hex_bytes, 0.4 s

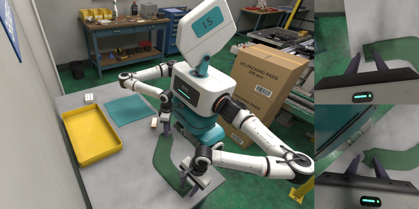R 108 790 731, 11 99 -8, -26 -5 -96, 50. L 184 791 383, -6 100 1, -65 -5 76, 50. Base. Camera 1636, 4 62 78, 100 -6 0

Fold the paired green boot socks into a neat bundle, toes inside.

7FE7D57FB8008008009B38047D28018008008009CD800800800
